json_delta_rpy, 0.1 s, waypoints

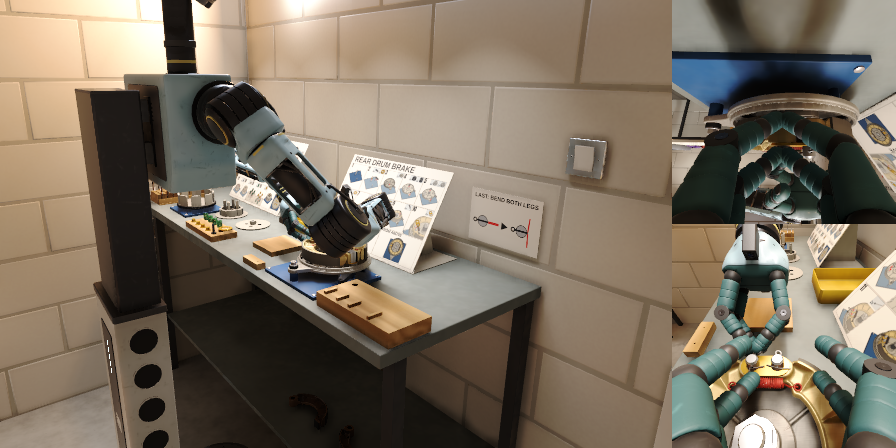R 439 13 115, -5 90 -43, 100 5 1, 54, tips 19 -35 131, 19 35 131, -19 35 132, -19 -31 130. L 401 65 84, 4 -76 -64, 100 5 0, 0, tips 19 4 131, 19 -7 132, -19 -7 131, -19 4 130. Base. Camera -309 -1103 527, 54 79 -29, 82 -57 0

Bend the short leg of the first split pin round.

{"right": {"position": {"x": -4.5, "y": 0.5, "z": 0.3}, "rotation": {"roll": 0.0, "pitch": 0.1, "yaw": 0.1}, "thumb": {"thumb_x": 0.0, "thumb_y": 0.7, "thumb_z": 0.2}, "index": {"index_x": 0.0, "index_y": 0.3, "index_z": 0.0}, "middle": {"middle_x": 0.0, "middle_y": -0.9, "middle_z": 0.0}, "ring": {"ring_x": 0.0, "ring_y": -7.1, "ring_z": 1.2}}, "left": {"position": {"x": -0.1, "y": -0.3, "z": -2.2}, "rotation": {"roll": 0.1, "pitch": -0.1, "yaw": -0.5}, "thumb": {"thumb_x": 0.0, "thumb_y": -10.9, "thumb_z": -6.0}, "index": {"index_x": 0.0, "index_y": 17.4, "index_z": -9.4}, "middle": {"middle_x": 0.0, "middle_y": 16.3, "middle_z": -8.3}, "ring": {"ring_x": 0.0, "ring_y": -14.3, "ring_z": -7.3}}, "base": {"forward": -0.1, "left": 0.2, "turn_left": 0.1}}
